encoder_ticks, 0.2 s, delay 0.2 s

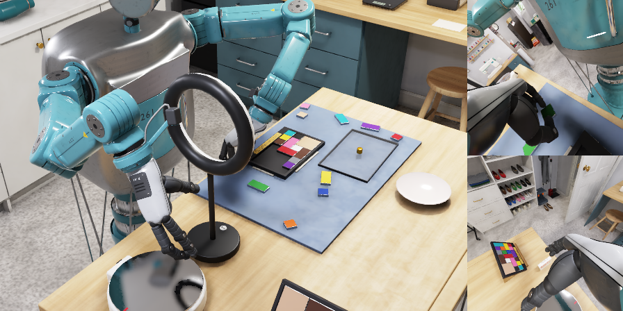R joints 102 43 -39 52 57 -102 71, 631 -432 329, 25 61 -75, 50 -75 -44, 96, tips 15 -12 123, 21 106 124, 4 106 125. L joints 109 38 -114 117 118 -42 -44, 360 63 52, -4 1 -100, 26 96 0, 12, tips 18 -27 107, 18 -65 108, 6 -43 67. Torso joints 284. Base. Camera 1172 -1025 1010, -50 66 -57, 80 60 -1
3213,2541,1605,2637,2692,888,2857,96,15,-12,123,21,106,124,4,106,125,3284,2486,753,3378,3391,1575,1544,12,18,-27,107,18,-65,108,6,-43,67,284,0,0,2048

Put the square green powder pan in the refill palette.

3215,2540,1605,2636,2692,887,2857,96,15,-12,123,21,106,124,4,106,125,3269,2635,757,3297,3465,1475,1424,0,18,-33,105,19,-59,106,6,-44,64,284,0,0,2048
